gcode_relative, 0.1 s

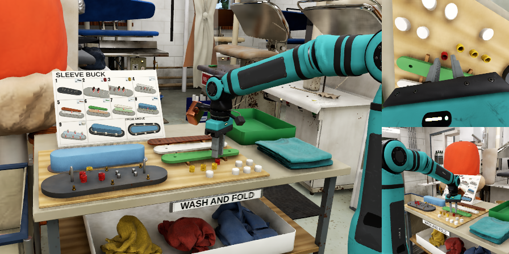R 594 -129 52, 0 1 -100, -8 100 1, 26. Base. Camera -36 863 490, 58 -76 -29, -79 -61 4

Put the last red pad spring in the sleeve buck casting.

G4 P0
